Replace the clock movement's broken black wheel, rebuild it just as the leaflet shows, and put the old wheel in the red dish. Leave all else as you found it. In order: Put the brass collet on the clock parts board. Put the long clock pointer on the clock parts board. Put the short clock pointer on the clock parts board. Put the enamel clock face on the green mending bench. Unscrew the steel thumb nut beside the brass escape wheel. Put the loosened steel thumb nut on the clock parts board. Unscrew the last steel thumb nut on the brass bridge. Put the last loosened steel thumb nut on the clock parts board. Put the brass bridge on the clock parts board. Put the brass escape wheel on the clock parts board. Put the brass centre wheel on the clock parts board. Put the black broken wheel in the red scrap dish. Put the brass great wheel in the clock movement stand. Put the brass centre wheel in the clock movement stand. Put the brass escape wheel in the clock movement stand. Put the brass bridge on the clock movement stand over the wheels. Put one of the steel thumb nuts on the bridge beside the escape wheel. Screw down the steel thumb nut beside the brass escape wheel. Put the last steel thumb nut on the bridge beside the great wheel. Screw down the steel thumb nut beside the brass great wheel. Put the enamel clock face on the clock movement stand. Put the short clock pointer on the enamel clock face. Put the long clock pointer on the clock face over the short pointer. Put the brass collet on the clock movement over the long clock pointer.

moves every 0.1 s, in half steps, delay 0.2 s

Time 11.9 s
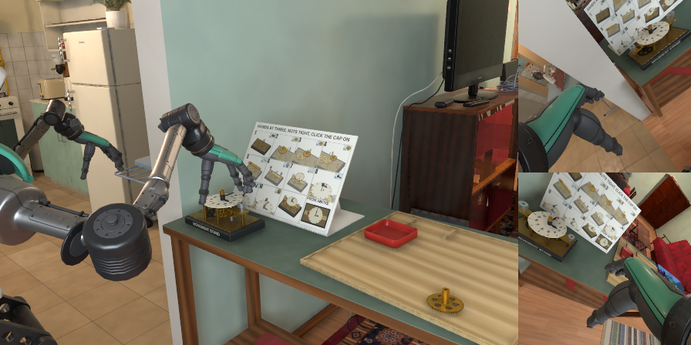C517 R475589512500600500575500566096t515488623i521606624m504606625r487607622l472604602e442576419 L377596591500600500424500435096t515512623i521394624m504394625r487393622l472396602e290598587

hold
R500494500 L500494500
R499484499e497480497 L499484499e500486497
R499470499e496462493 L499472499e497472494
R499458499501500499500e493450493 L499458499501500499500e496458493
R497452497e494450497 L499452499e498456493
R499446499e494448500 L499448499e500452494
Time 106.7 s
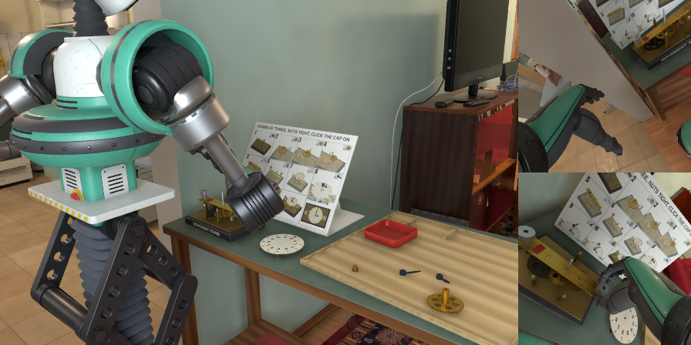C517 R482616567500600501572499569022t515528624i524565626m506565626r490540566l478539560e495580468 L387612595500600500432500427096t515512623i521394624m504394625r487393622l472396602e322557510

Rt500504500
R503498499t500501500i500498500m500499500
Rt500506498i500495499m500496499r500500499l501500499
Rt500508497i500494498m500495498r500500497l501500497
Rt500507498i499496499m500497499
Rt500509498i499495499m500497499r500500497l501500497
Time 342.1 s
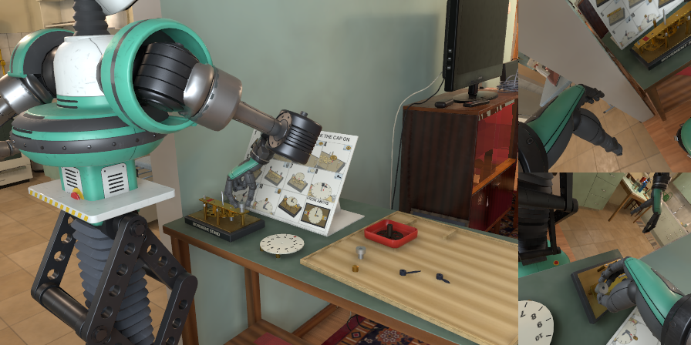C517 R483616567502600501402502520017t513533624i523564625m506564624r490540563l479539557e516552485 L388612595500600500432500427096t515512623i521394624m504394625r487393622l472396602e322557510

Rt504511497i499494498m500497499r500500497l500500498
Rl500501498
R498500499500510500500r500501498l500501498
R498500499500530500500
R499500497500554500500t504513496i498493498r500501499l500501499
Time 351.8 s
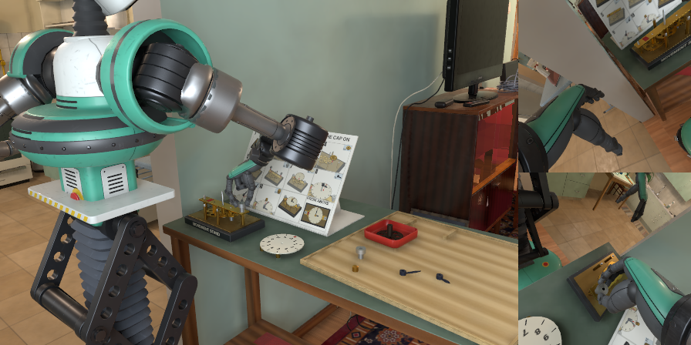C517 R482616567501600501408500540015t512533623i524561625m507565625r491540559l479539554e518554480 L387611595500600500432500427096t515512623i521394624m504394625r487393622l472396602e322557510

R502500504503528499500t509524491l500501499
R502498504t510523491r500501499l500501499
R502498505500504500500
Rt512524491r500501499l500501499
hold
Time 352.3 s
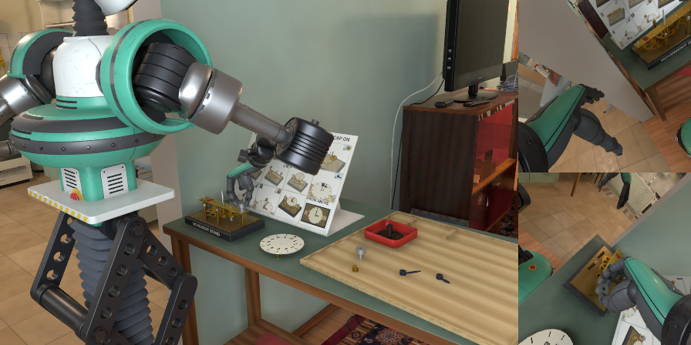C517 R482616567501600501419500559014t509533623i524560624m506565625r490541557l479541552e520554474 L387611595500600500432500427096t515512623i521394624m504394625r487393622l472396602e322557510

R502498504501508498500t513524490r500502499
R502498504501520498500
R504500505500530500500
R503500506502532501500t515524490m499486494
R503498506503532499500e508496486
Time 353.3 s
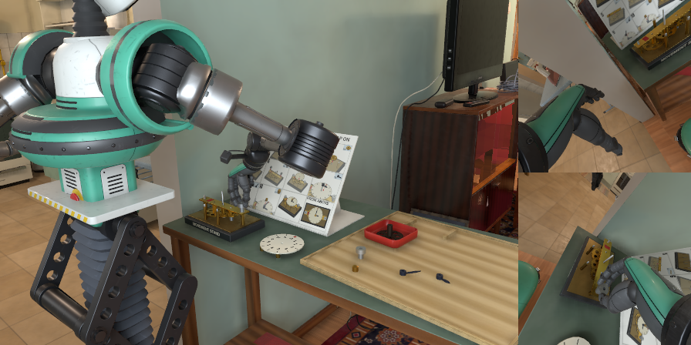C517 R482616567501600501446500584014t510533623i525559624m506565625r490543556l478541551e522554468 L387611595500600500432500427096t515512623i521394624m504394625r487393622l472396602e322557510

Rt506523491i497490497m500482493
R513500505501504498500t492512495i498492497m500486495
R513500501i498489496m500487495
Rt491509496
R514496499t491510496i499489496m499488495
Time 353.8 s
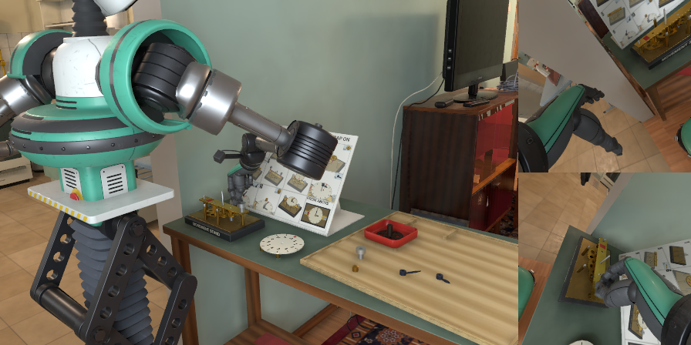C517 R481615568501600501453499588000t528549618i522557624m506560624r490543556l478541551e521555468 L387612595500600500432500427096t515512623i521394624m504394625r487393622l472396602e322557510

R514488499m499487494
R514480499i499488496
R513478498t492509496m499487494
R505484496t494506497i498489496m499490495r499500501
R499490497t493492503i499500499m500509503r500498503l500500503
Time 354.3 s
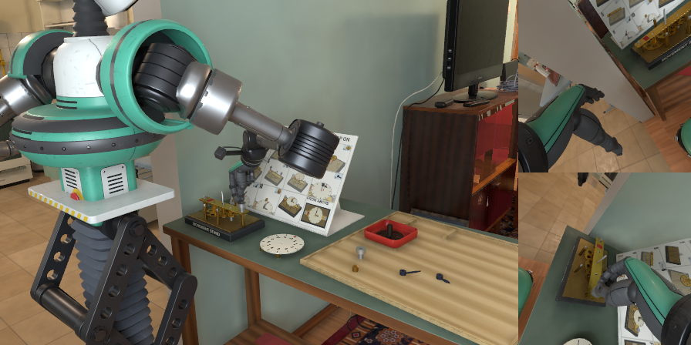C517 R482613568501600502454499589000t524551618i524558625m506554622r490543556l478541551e522554467 L387612595500600500432500427096t515512623i521394624m504394625r487393622l472396602e322557510

R498494499t492475505i501512500m501522505r500499505l501498507
Rt492470505i501516501m501524505r500498505l500499505
R502488501
R503472499r500500502l500500502
R515468490499504502500t500499500i499500500m500499500r500500502
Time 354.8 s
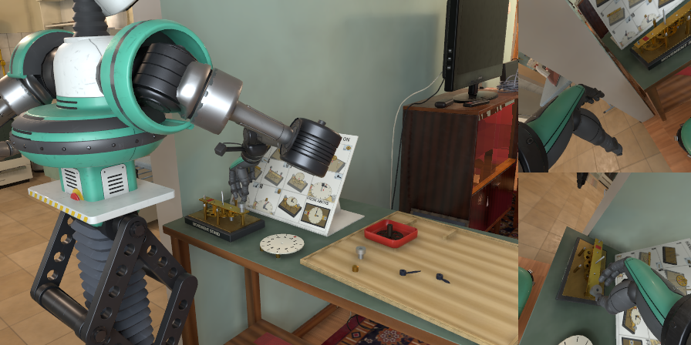C517 R482610567502600501454499589030t515525624i524571626m506571625r490541561l478540557e523553467 L387612595500600500432500427096t515512623i521394624m504394625r487393622l472396602e322557510

R533480478499510502500i500499500m500498500r500500502
R555496464500518500500r500500502l500500501
R573512452500524500500r500500502
R585522443500526500500l501499501
R588522442500528500500e509478427
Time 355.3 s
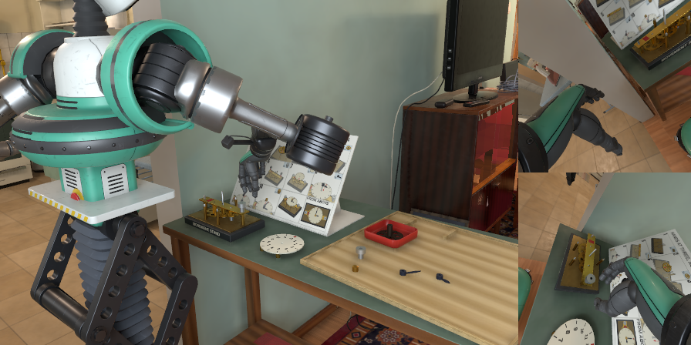C517 R492606562501600501463499593036t515521624i524573626m507572625r490541564l478540559e525551460 L387612595500600500432500427096t515512623i521394624m504394625r487393622l472396602e322557510

R587522444500528500500e506474432
R587522444500528500500r500500501
R587524444500528500500
R588524442500528500500
R590522443500528500500
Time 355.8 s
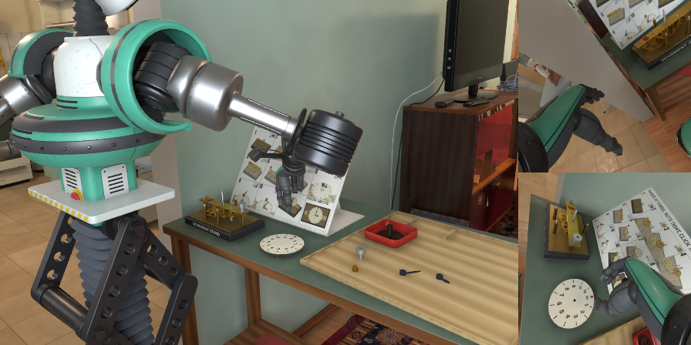C517 R516612546501600501489499599036t515521624i524573626m507572625r490540566l479539560e527545441 L388612595500600500432500427096t515512623i521394624m504394625r487393622l472396602e322557510

R589522445500528500500
R587524444500528500500
R587522444500528500500
R587520444501526498500
R585522443500526500500
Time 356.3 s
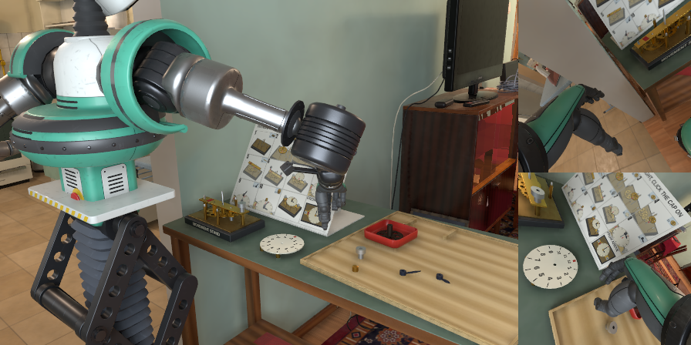C517 R540619531501600501515499599036t515521624i524573626m507572625r490540566l479539560e525541429 L388612595500600500432500427096t515512623i521394624m504394625r487393622l472396602e322557510

R572524454498524499500
R550526469498516499500
R528524484501508498500
R510516494
R501508498
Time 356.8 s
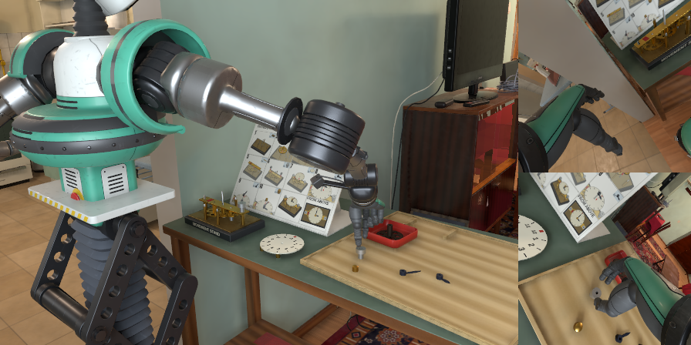C517 R558625519501600501534499594036t515521624i524573626m507572625r490540566l479539560e524539424 L388611595500600500432500427096t515512623i521394624m504394625r487393622l472396602e322557510

R500504500
hold
hold
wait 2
R498510499
R494520499
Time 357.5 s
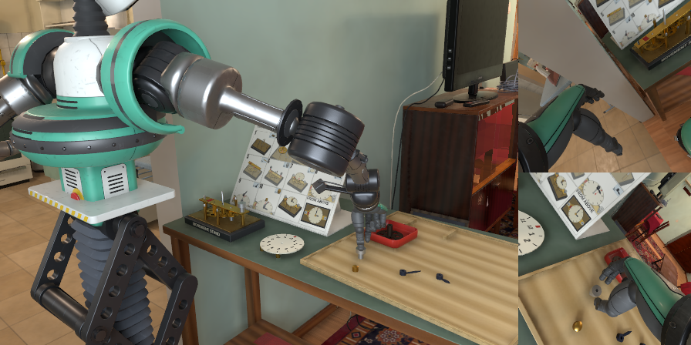C517 R559627518501600501535498594036t515521624i524573626m507572625r490540566l479539560e524540425 L388612595500600500432500427096t515512623i521394624m504394625r487393622l472396602e322557510

R496524500
R499522502t500502500i500496499m500497500
R500514500t500504500i500494499m500495500
R500506500i500494500m500495500
Rt500504500m500495500
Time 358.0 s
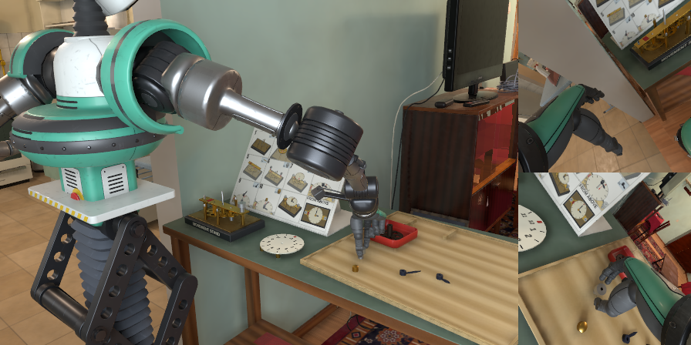C517 R559632518501600501535498594035t515522624i524572626m507572625r490540566l479539560e524542426 L388612595500600500432500427096t515512623i521394624m504394625r487393622l472396602e322557510

Rt500503500i500496500m500495500
Rt500503500i500495500m500495500
Rt500504500i500495500m500495500
Rt500504500i500495500m500495500
Rt500499500i499500500m500495500
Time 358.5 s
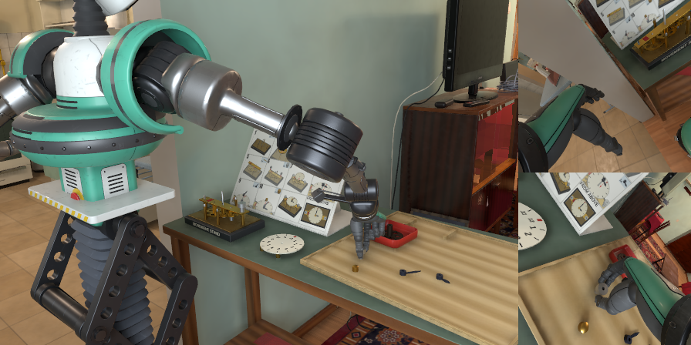C517 R559633518501600501535498594021t515527624i524564625m507563625r490540566l479539560e524543426 L388612595500600500432500427096t515512623i521394624m504394625r487393622l472396602e322557510

Rt500504499i499497499m500498499
R500494500t501511497i499494498m499496497r500500497l500501498
R500488500t501514496i499493498l501500497
R500480500t501513497r500500497l501500497
R500478500i499493498m500495498r500500497l501500497
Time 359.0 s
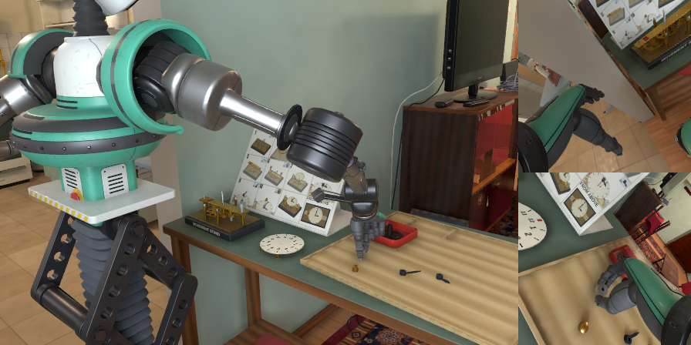C517 R558632518501600501535498594017t515528624i524561626m506560625r490540566l479539559e524542426 L388612595500600500432500427096t515512623i521394624m504394625r487393622l472396602e322557510

R500482500r500500497
R499488502t501512497i499492498r500500497l500500498
R502494501t502513496r500500497l500500498
Rl500500498
R500498500t502514496i498492497r500501497l500501498
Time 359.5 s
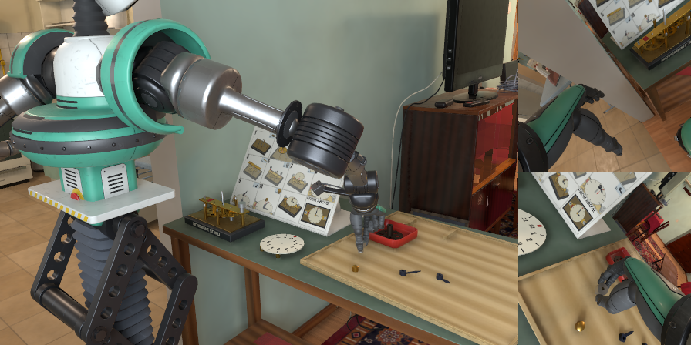C517 R558628518501600501535498594016t515529624i524561626m506560625r490540561l479539555e524540425 L388612595500600500432500427096t515512623i521394624m504394625r487393622l472396602e322557510

Ri498491497m500494498
Rl500501499
Rr499501499l500501499
Rt502515496
Rr499501499l500501499
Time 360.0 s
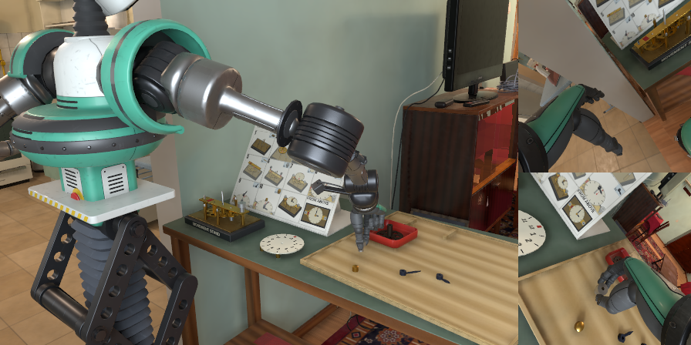C517 R558628519501600501535498594016t515530624i524561626m506560625r491541557l479540552e524540425 L388612595500600500432500427096t515512623i521394624m504394625r487393622l472396602e322557510

R497498501m499493497r500502499
R483494513t502516496i498490497e504496505
R465488526500496500500t502516495
R440482544499492502500
R425478556497492501500
R418474564498490499500
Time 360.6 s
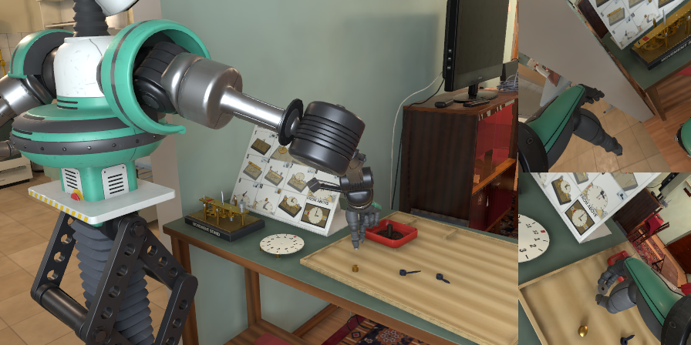C517 R555626521501600502534498594016t515530624i523561626m506559625r490543556l478542551e525540425 L388612595500600500432500427096t515512623i521394624m504394625r487393622l472396602e322557510

R418474564500490500500
R416474563500490500500
R416474563500490500500
R418474564500490500500
R418474564500490500500
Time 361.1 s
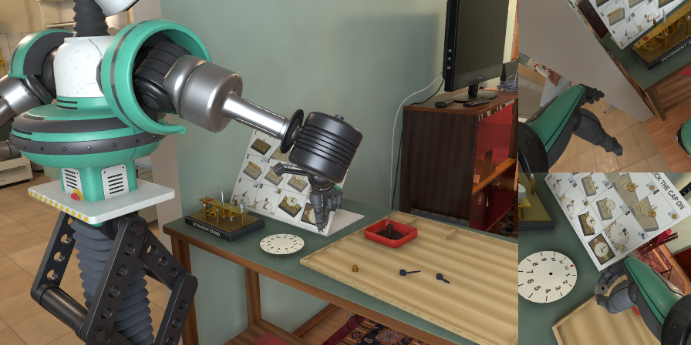C517 R533620538501600501525499597015t515530624i523562626m506559625r490543556l478542551e525546433 L388612595500600500432500427096t515512623i521394624m504394625r487393622l472396602e322557510

R416474563500490500500e497524558
R416474563500490500500e496522564
R416474563502490501500e491522568
R416476563502490501500e487524571
R418474564500490500500e484520576
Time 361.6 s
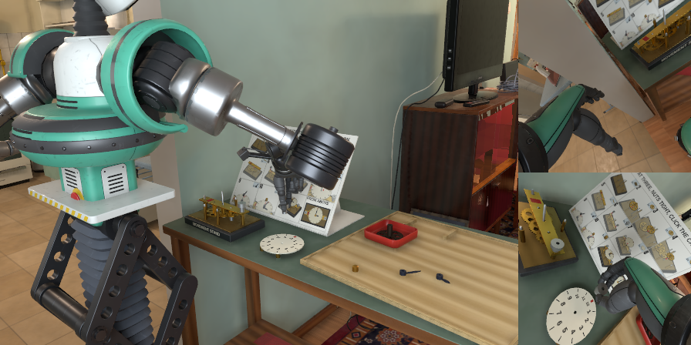C517 R510613555501600501516499599015t515530624i523562626m506559625r490543556l478542551e524553448 L388611595500600500432500427096t515512623i521394624m504394625r487393622l472396602e322557510

R418474564500490500500e480518580
R416474563500490500500e475514580
R416476563500490500500e470510582
R416478563501490498500t501516495i499489496e465506581
R416482563501490498500
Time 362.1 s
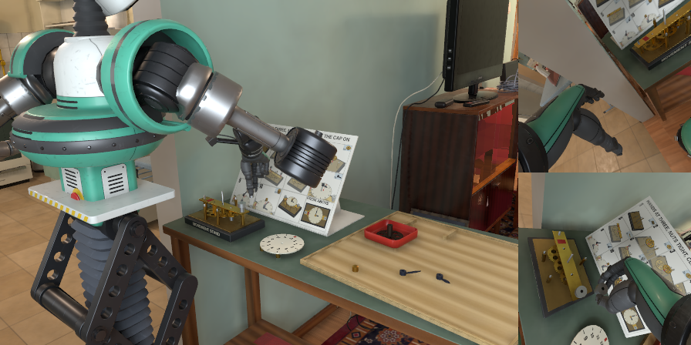C517 R487606572501600501507499600015t515530624i523562626m506559625r490543556l478542551e519558468 L388612595500600500432500427096t515512623i521394624m504394625r487393622l472396602e322557510

R420492560500492500500
R423502560502492501500
R421516559502490501500
R425526556502490501500
R441528543502494501500
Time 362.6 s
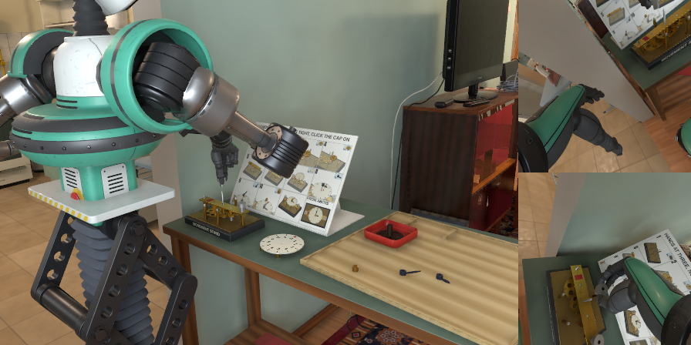C517 R465603589501600500498500600015t514530624i524561626m506559625r490543556l478542551e507560490 L388612595500600500432500427096t515512623i521394624m504394625r487393622l472396602e322557510

R462528527503496499500
R481520512e485500514
R495512504
hold
R501502498
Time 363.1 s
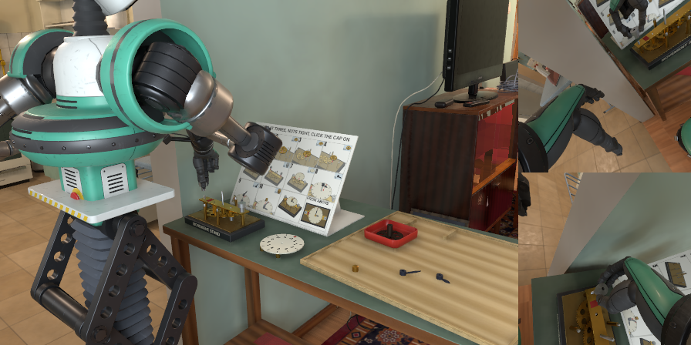C517 R451610599501600501492499600015t514530624i524561625m506559625r490543556l478542551e496561500 L387612595500600500432500427096t515512623i521394624m504394625r487393622l472396602e322557510

hold
hold
R500500500
Rt504516495
hold
hold
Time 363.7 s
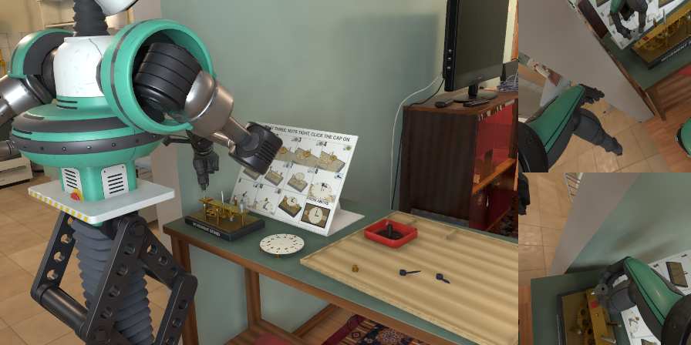C517 R451611599501600502492499600015t514530624i524561625m506559625r490543556l478542551e496561500 L387612595500600500432500427096t515512623i521394624m504394625r487393622l472396602e322557510

R500506500
R503514499499500502500
R503514499
R503512499
R500510500
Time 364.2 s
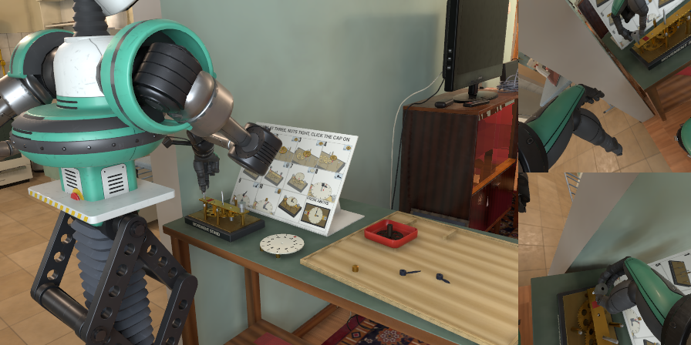C517 R451613599500600501493499600015t515530624i524561626m506559625r490543556l478542551e496561500 L387612595500600500432500427096t515512623i521394624m504394625r487393622l472396602e322557510

R500510500
Rt502517495i497489496m500495498
R500502500
hold
hold
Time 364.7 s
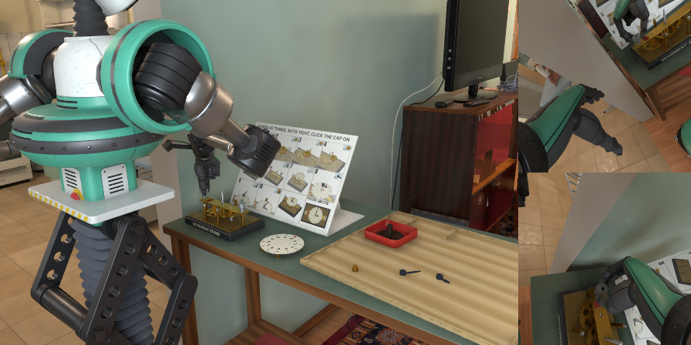C517 R451615599500600501492499600015t515530624i524561626m506559625r490543556l478542551e495562500 L388612595500600500432500427096t515512623i521394624m504394625r487393622l472396602e322557510

R498498499500514500500
R499496497500530500500
R499496497500550500500e483498513
R499496497501566498500e484476532
R499494497501574498500e478466543
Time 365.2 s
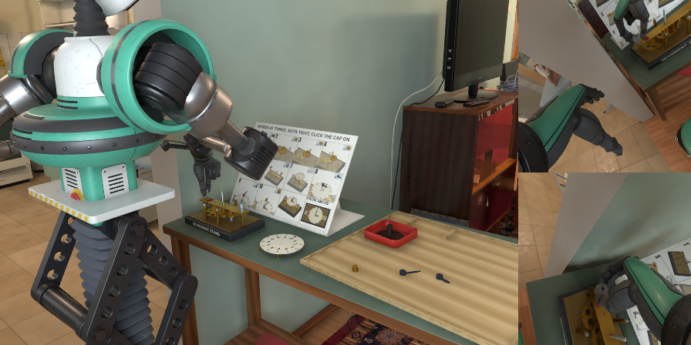C517 R451615599500600501508499600015t514530624i523562626m506560625r490543556l478542551e493563499 L388612595500600500432500427096t515512623i521394624m504394625r487393622l472396602e322557510

R499494497501574498500
R499494497501558498500
R499494497500540500500t502512497i499491497m500495498e467496518
Rt501504499i500497499m500498499
R498494499500500500500t500499500i500501500m500501500
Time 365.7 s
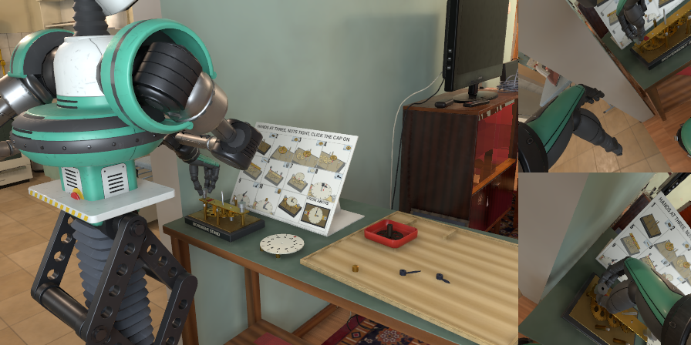C517 R451615599501600501563499578015t514530624i523562626m506560625r490543556l478542551e485560507 L387612595500600500432500427096t515512623i521394624m504394625r487393622l472396602e322557510

R498496499500482500500t500499500m500501500
R499496497500464500500t500498500i499501500m500502500
R501498498498436499500t500498500i499502500
R500500500498412499500t500494500i500505499m500507499r500499501l500499501e567482476
R501502498497402501500t501493500i500508499m500511499r500499502
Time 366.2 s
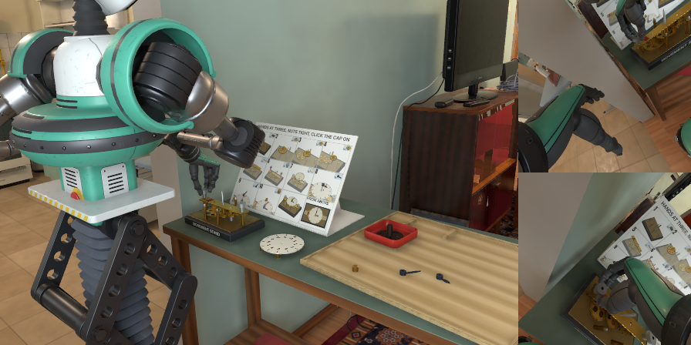C517 R451615598501600501550499586021t514528624i523565626m506563626r490543556l478542551e487559507 L388612595500600500432500427096t515512623i521394624m504394625r487393622l472396602e322557510

R501500498499402502500t501496500i500506499r500498506l501498505
R503498499499410502500t501498500i500503500m500504500r500499504l501499504
R504498500499418502500m501500500r500499507l501498504
R502498501498420503500i500499500r500499505l501499503e507470516
R502498501498422503500r500499503
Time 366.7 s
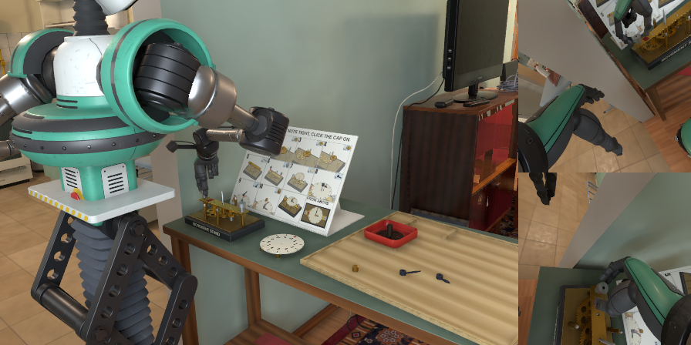C517 R451615598502600501467500594036t515522624i523573625m506573625r490541561l479540555e501552503 L388612595500600500432500427096t515512623i521394624m504394625r487393622l472396602e322557510

R501498503499426502500r500500502l500500502
R500500500501436503500e466494527
R500498500501450503500l500500501
R500498500500470500500
hold
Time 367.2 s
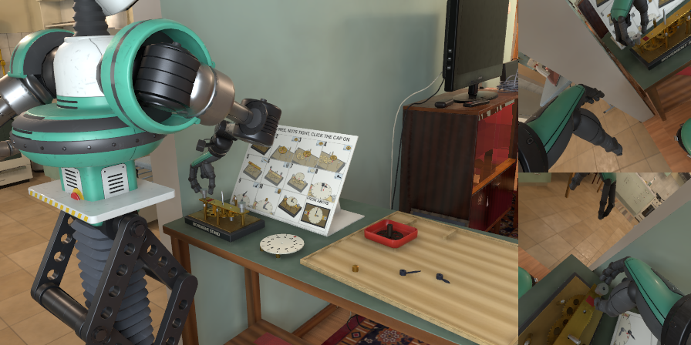C517 R451615598501600501416500554035t515522624i523572625m507572625r490540566l479539559e497548509 L388611595500600500432500427096t515512623i521394624m504394625r487393622l472396602e322557510

R500500500500498500500
hold
hold
R502500501t500502500i500499500m500498500
Rt500504500i500496500m500496500
R502500501t500504500m500496500
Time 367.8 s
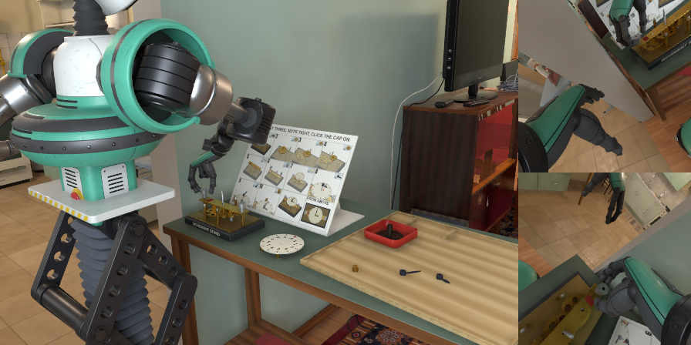C517 R451615598501600501411500546035t515522624i523572625m507572625r490541566l479539559e494548511 L388612595500600500432500427096t515512623i521394624m504394625r487393622l472396602e322557510

R502500501500504500500t500504500i500496500m500496500
R500500500500520500500t500503500i500496500m500496500
R500500500500538500500t500503500i500496500m500496500
R501500498500556500500t500503500i500496500m500496500e538502473
R499500497500570500500t500504500i500501500m500495500e530520467
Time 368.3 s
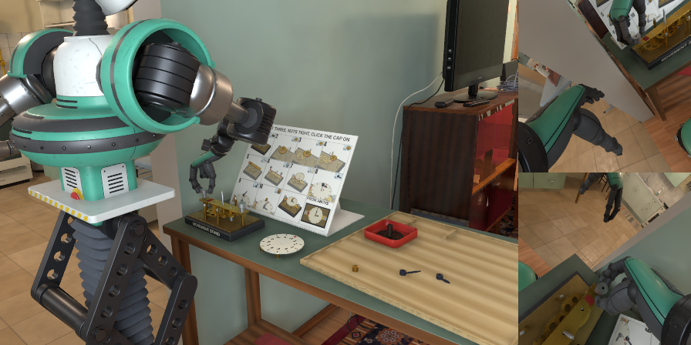C517 R451615599501600501415500552025t515527624i523567625m507567625r490541566l479539559e495548510 L387612595500600500432500427096t515512623i521394624m504394625r487393622l472396602e322557510

R499500497501580498500t500504500m499500500e512542463
R501500498501586498500t500499500i500499500m500499500
R500500500503588499500t501504499i500496499m500495498r500500499
R500500500503594499500t501511497i499492499m500492497r500500497l500501498
R500500500501598498500t501516495i499491497m499491496l501500497e455528511
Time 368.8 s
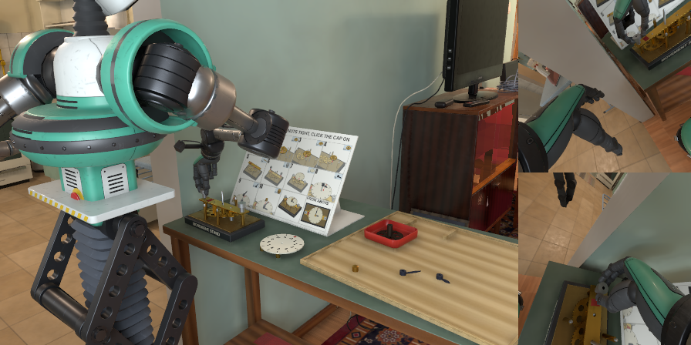C517 R451615598501600500464500593020t515530624i524566625m506566626r490541566l479539559e500554502 L388611595500600500432500427096t515512623i521394624m504394625r487393622l472396602e322557510

R498500499501600498500t502515495m499493497r500500497l501501497
R500498500501594498500t502515495i499491497m499492497r500500497l501501498e441498535
R500498500501574498500t503515495m500493498r500500497l500500498
R500498500501548498500t502510498i499494499m500496499r500500499l500500499
Rt501503500i500499500m500499500r500500501l500500501
